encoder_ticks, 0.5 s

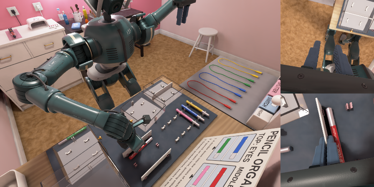R joints 105 46 -116 83 -59 66 -64, 530 -230 39, 0 34 -94, 100 1 1, 3. L joints 147 50 -101 102 -46 114 -122, 323 235 355, 0 0 -100, 0 -100 0, 28. Torso joints 255. Base. Camera 761 -393 599, -56 45 -70, 65 76 -3
3244,2576,724,2988,1376,2803,1319,3,3720,2621,904,3207,1527,3348,661,28,255,0,0,2048

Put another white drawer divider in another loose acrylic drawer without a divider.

3274,2582,733,2995,1379,2829,1353,0,3720,2621,904,3208,1527,3348,662,28,255,0,0,2048
